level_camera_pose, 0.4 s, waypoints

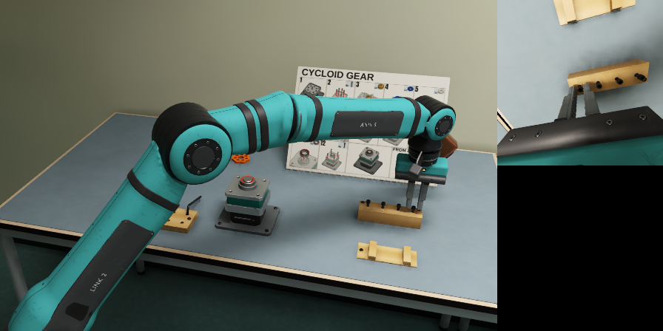R 395 689 1029, 0 100 0, -97 0 25, 15. Camera 749, 0 49 87, 100 1 0
R599672507500600500403500525015

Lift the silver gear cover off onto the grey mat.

R599667508500600500403500525018
